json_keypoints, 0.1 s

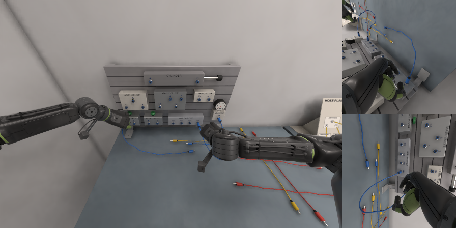R 469 -202 1030, 38 -59 -71, 84 54 0, 13, tips 17 27 106, 17 67 108, 7 43 74, -10 41 66, -21 39 59. L 575 264 1025, 68 24 -69, 6 92 38, 13, tips 17 -27 107, 17 -67 108, 6 -43 74, -10 -41 66, -21 -39 60. Base. Head 0 37. Camera 111 0 1446, 80 0 -61, 0 -100 0
{"right": {"points": [423.0, -130.9, 1114.7, 454.9, -211.2, 1029.8, 482.6, -193.3, 1029.8], "thumb": [17.2, 27.1, 106.4], "index": [17.3, 66.9, 107.6], "middle": [6.7, 43.3, 74.0], "ring": [-9.6, 40.7, 66.5], "little": [-20.9, 39.4, 59.1]}, "left": {"points": [493.5, 235.0, 1107.4, 576.2, 279.5, 1030.9, 574.2, 249.1, 1018.2], "thumb": [17.2, -27.1, 106.6], "index": [17.4, -66.8, 107.7], "middle": [6.5, -43.4, 74.4], "ring": [-10.3, -40.5, 65.8], "little": [-21.4, -39.1, 59.6]}, "base": [0.0, 0.0, 0.000], "head": [-0.001, 0.648]}

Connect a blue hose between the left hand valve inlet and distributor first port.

{"right": {"points": [445.2, -94.3, 1098.7, 465.5, -178.4, 1013.9, 495.5, -164.5, 1013.8], "thumb": [16.6, 26.8, 107.1], "index": [17.6, 67.5, 107.8], "middle": [6.7, 43.7, 73.4], "ring": [-9.7, 40.6, 65.9], "little": [-21.2, 39.5, 59.0]}, "left": {"points": [472.9, 235.1, 1118.5, 556.6, 279.2, 1042.8, 554.5, 248.7, 1029.9], "thumb": [17.4, -26.7, 106.2], "index": [16.9, -66.8, 107.8], "middle": [6.5, -43.5, 74.6], "ring": [-10.4, -40.2, 65.3], "little": [-21.2, -39.1, 59.7]}, "base": [-0.1, -0.1, 0.000]}
